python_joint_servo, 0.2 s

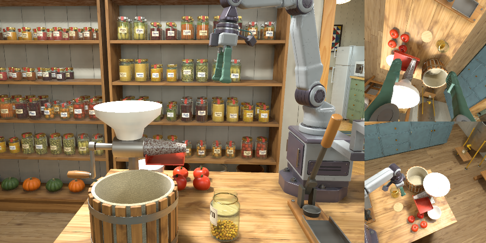R joints -26 11 86 0 77 18, 357 174 419, 9 5 -99, -14 99 3, 100. Camera 419 1051 487, 6 -97 -22, -100 -6 0
arm.servo_j([-0.454, 0.187, 1.509, 0.002, 1.343, 0.315])
arm.gripper.move(0.100)

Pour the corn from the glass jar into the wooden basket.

arm.servo_j([-0.505, 0.152, 1.696, -0.001, 1.106, 0.259])
